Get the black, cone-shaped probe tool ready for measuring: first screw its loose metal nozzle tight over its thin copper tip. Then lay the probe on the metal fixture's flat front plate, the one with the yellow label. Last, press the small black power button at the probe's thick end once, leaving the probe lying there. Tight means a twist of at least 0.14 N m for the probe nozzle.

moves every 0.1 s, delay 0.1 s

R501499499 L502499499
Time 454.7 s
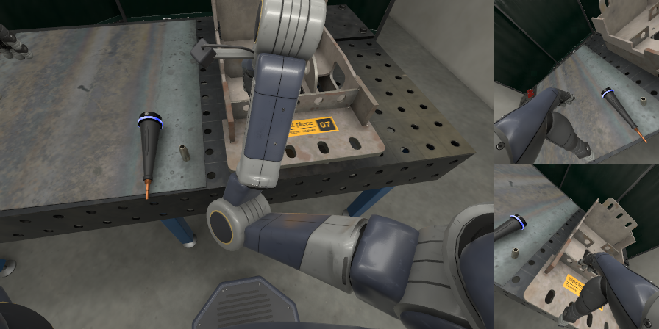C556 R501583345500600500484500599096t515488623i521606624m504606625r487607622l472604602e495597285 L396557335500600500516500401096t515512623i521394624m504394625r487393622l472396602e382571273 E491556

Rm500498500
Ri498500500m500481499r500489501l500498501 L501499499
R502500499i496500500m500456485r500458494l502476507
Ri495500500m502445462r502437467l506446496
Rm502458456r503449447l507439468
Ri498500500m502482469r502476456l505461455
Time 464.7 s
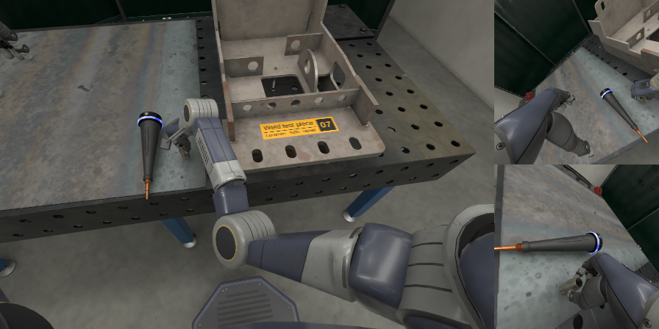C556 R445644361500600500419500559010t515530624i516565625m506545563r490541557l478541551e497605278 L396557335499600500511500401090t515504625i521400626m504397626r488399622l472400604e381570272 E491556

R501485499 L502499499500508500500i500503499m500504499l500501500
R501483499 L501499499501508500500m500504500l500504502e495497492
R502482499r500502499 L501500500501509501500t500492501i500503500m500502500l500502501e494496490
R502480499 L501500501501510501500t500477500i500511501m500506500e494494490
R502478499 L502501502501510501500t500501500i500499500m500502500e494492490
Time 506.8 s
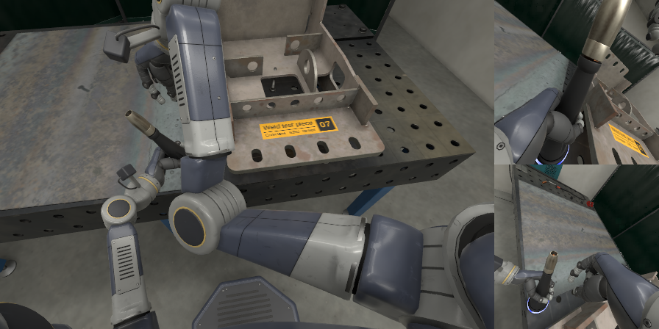C556 R456578344502600499419502559000t506541624i526553623m506545569r490543561l478541556e484582281 L460625344586522547548499412000t517460621i520446623m505445620r488430620l473413610e455631225 E491556

Ri500501500
Rt501500500
Ri499501500
hold
Rt501499500
hold
Rt499502499i500499500
Rt496498500i502503501
Rt492492500i505509502
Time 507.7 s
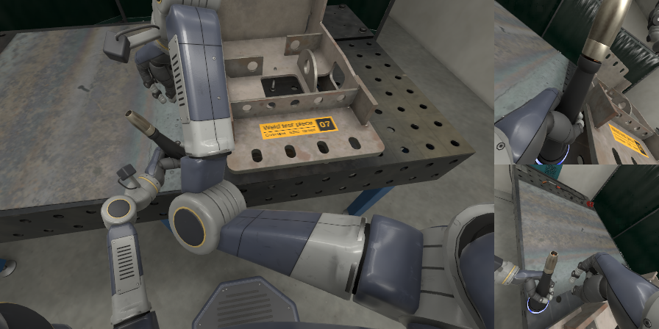C556 R456578344502600499419502559000t509541624i524553624m506545569r490543561l478541556e484582281 L460625344586522547548499412000t517460621i520446623m505445620r488430620l473413610e455631225 E491556

Rt491490501i505511502 Li500510496
Rt496490500i502509501
Rt503492500i495507500
Rt511493500i490506500 Li500507498
Rt512495500i488505500
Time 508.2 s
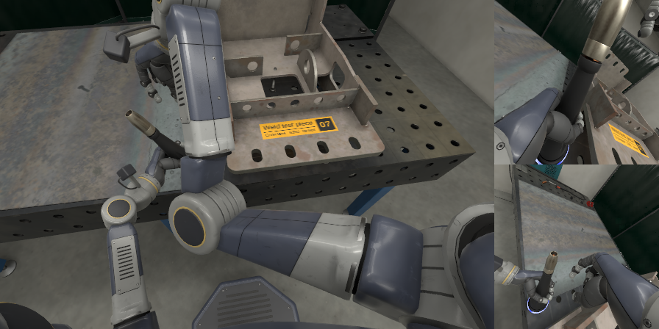C556 R456578344502600499419502559013t506528625i524567625m506545569r490543561l478541556e484582281 L460625344586522547548499412000t517460621i521447622m505445620r488430620l473413610e455631225 E491556

Rt499501500i501499500
Rt502499500i497500500m500499503r500499503l500499501
Rt504499500i497500500m500499505r500498503l501498503
Rt506503500i494502500r500498504l501498504
Rt503507500i497496500
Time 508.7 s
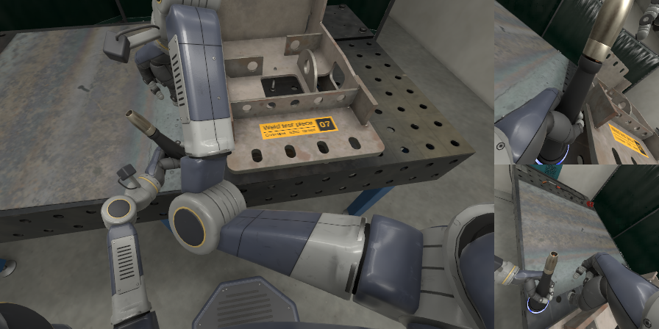C556 R456578344502600499419502559015t514526625i517569626m506544573r490541564l478539558e484582281 L460625344586522547548499412000t517460621i522446623m505445620r488430620l473413610e455631225 E491556

Ri499495500
Rt500506500i500494500
Rt500505500i501494500
Rt500505500i501494500
Rt500505500i500494500
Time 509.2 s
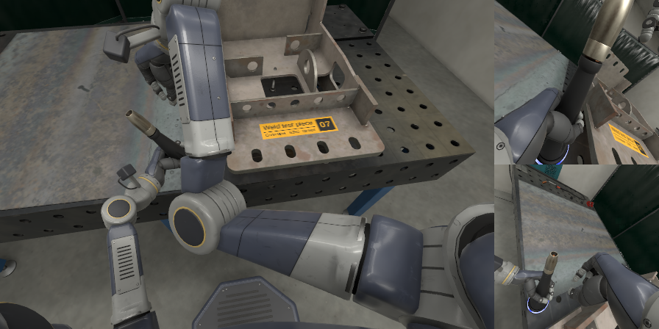C556 R456578344502600499419502559003t515535625i516562626m506544574r490540566l479539560e484582281 L460625344586522547548499412000t517460621i522446623m505445620r488430620l473413610e455631225 E491556

Rt500506500i500494500
Rt500506500i501494500
Ri501493499
Rt500508497i501492497m500500499l500500499
Rt502522490i504479490m500500497r500500498l500501498
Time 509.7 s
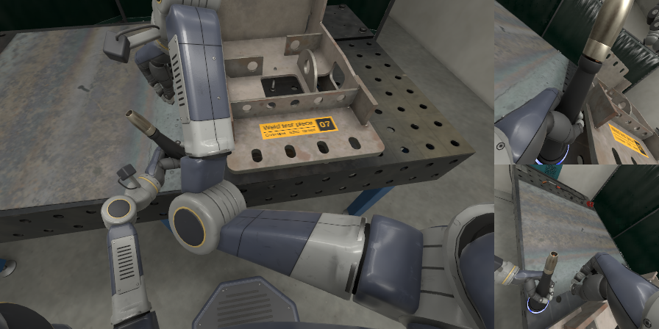C556 R456578344502600499419502559000t515542625i516553626m506544574r490540566l479539560e484582281 L460625344586522547548499412000t517460621i522446623m505445620r488430620l473413610e455631225 E491556

Rt504536480i507467480r500500497l501500497
Rt506542474i509461473m500500497l501500497
Rt507541474i509461473m500500497r500500497l501500497
Rm500500497r500500497
Rm500500497r500500497l500500498
Rt512529480i506476481m500500497r500500497l500500498
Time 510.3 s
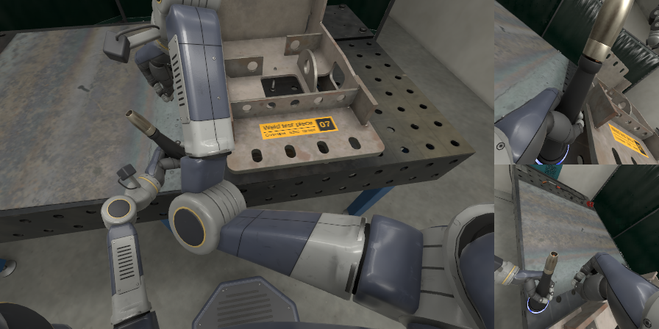C556 R456578344502600499419502559000t509554619i519540620m506544569r490540561l479539555e484582281 L460625344586522547548499412000t517460621i522446623m505445620r488430620l473413610e455631225 E491556

Rt511525483i504484488m500500497l500500498
Rt511525484m500500497r500501497l500501498
Rm500500498
Rt511524485i504482486l500501499
Rr499501499l500501499
Rl500501499
